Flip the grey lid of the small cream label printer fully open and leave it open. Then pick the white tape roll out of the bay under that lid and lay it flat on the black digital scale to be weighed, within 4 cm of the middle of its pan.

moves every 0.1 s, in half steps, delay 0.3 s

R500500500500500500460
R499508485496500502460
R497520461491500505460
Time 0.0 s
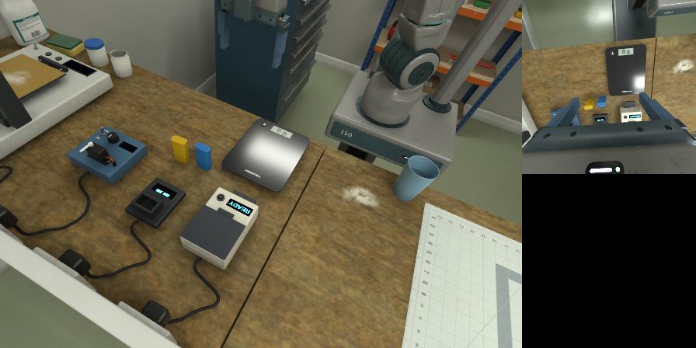C550 R505578392500600499589500454110e586499421

R498536435488500507480
R498546417484500509500
R496550406481500511500
R494550403479500512500
R494550403479500512500
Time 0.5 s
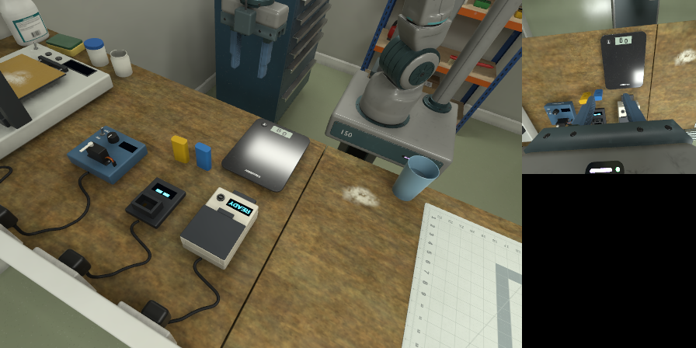C550 R505583383496600493589500454051e585499420

R494550403479500512500
R494550403479500512500
R494550403479498512500
R495554407479498512500
R494556414481500511500
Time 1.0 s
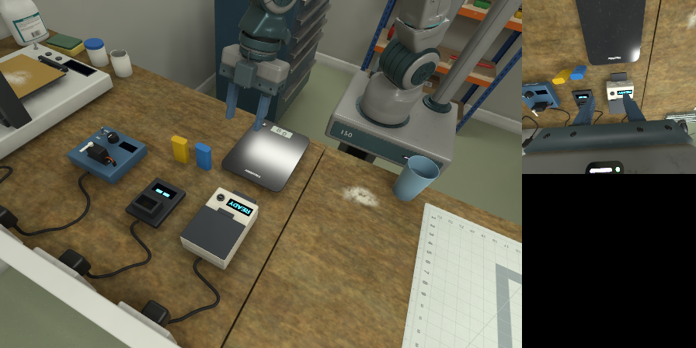C550 R504596358487596475589500454051e579501415

R492562427482500510500
R486566441486500508500
R486562458489500506500
R486552471491500505500
R493534483
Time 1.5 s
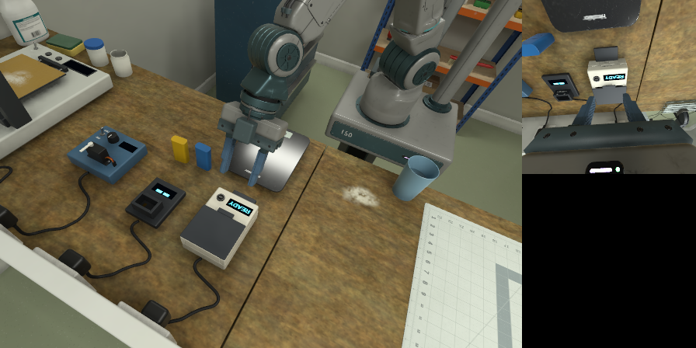C550 R502611336479589460589500454051e569507407

hold
R499502498498500501500
hold
hold
R496508497
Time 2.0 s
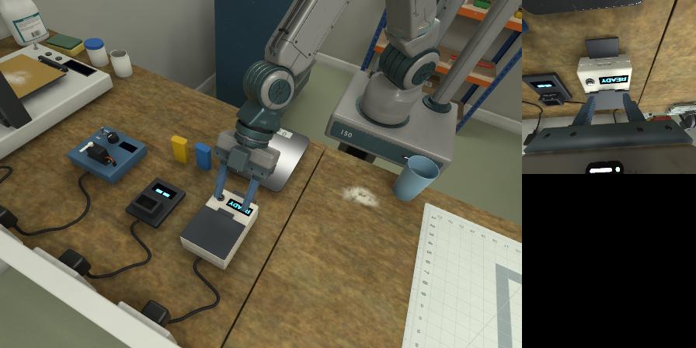C550 R500621330477587456589500454051e561513404

R489522492500502500500
R487530489
R489530488
R493520492
R496512497
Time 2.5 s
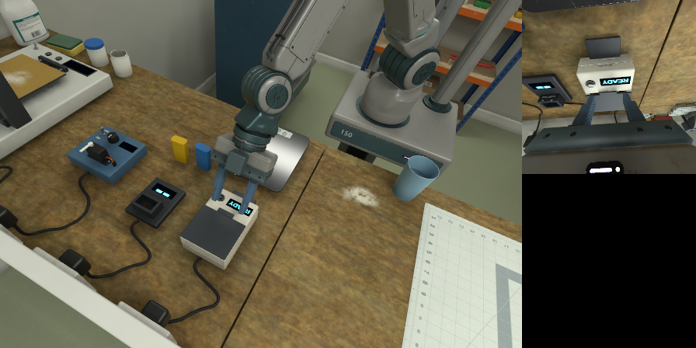C550 R498624329477587456588500453051e559514403

R500506500
hold
hold
R500502500500500500482
hold
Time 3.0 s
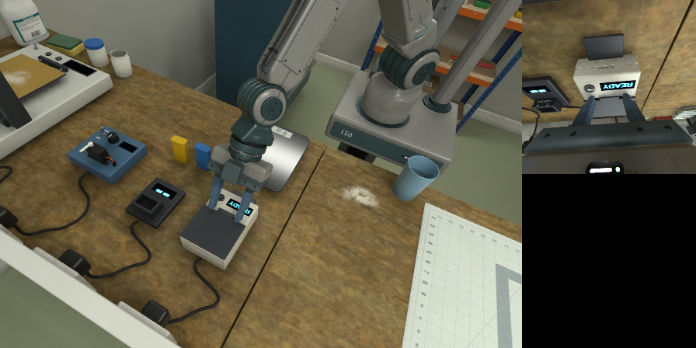C550 R497627328476587456588500453050e556517401

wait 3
R500502500500500500496
hold
hold
R499494498
R499484498
R497468495
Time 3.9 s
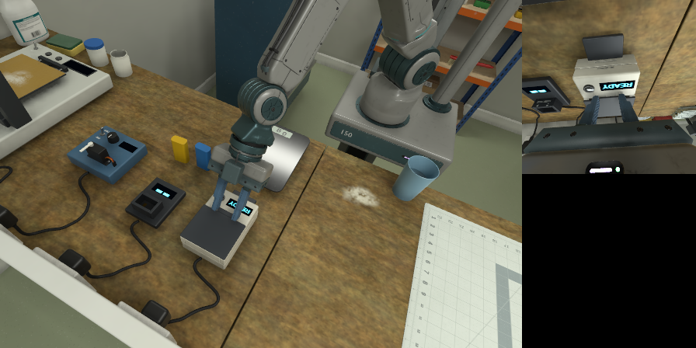C550 R497627328476586456588500453036e556517401

R495458491500500500500
R490450485
R485444476
R479444466
R474448457
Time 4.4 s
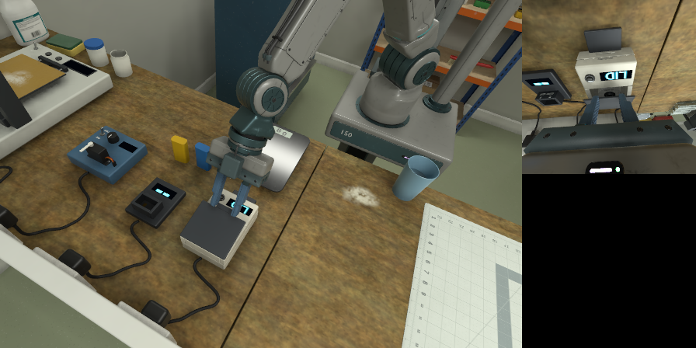C550 R497621327477587456588500453036e559515401

R469456448
R467466445
R467480445
R469490448
R473498455
